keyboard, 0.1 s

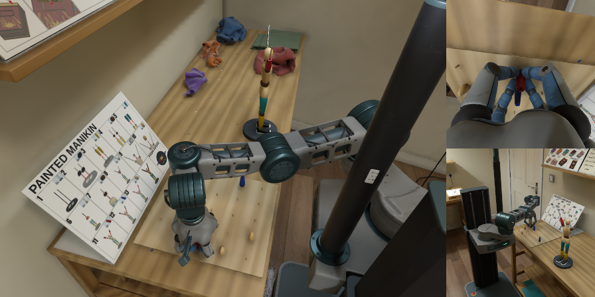R -69 722 399, 2 99 11, -60 -8 79, 17, tips 0 -17 157, 17 0 158, 0 19 158, -18 0 157. Base. Camera 758, 0 68 73, 100 0 0

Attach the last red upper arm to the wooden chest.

> x15
